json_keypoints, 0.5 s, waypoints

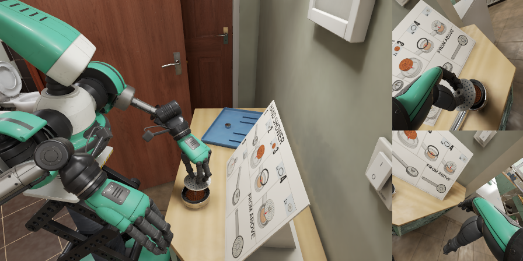R 376 -330 191, 0 0 -100, 99 -14 0, 96, tips 15 -12 123, 21 106 124, 4 106 125, -13 107 122, -28 104 102. L 445 -57 83, 1 0 -100, -82 58 0, 16, tips 15 -31 124, 24 -60 125, 6 -64 125, -10 -43 56, -22 -42 50. Base. Camera 558 -614 611, -15 83 -53, 99 13 -8
{"right": {"points": [375.6, -329.4, 311.4, 318.6, -321.9, 191.2, 433.5, -337.6, 191.7], "thumb": [15.0, -12.0, 123.1], "index": [21.1, 105.7, 124.2], "middle": [4.0, 106.2, 125.3], "ring": [-12.5, 106.7, 121.6], "little": [-28.2, 104.4, 102.2]}, "left": {"points": [444.4, -57.1, 203.4, 430.3, -46.4, 83.3, 459.8, -67.3, 83.4], "thumb": [15.1, -31.1, 124.2], "index": [23.8, -60.4, 125.1], "middle": [6.4, -64.1, 125.1], "ring": [-10.4, -42.6, 55.6], "little": [-22.0, -41.8, 50.5]}, "base": [0.0, 0.0, 0.000]}

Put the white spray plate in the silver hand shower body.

{"right": {"points": [375.5, -329.0, 311.6, 318.5, -321.5, 191.3, 433.5, -337.1, 191.9], "thumb": [14.9, -11.9, 123.1]}, "left": {"points": [439.6, -69.4, 196.8, 431.5, -63.3, 76.8, 448.5, -75.3, 76.8], "thumb": [15.1, -39.5, 122.3], "index": [23.0, -57.3, 124.2], "middle": [6.1, -58.7, 123.3], "ring": [-10.7, -42.8, 55.4], "little": [-21.2, -40.9, 50.9]}, "base": [0.0, 0.1, 0.000]}
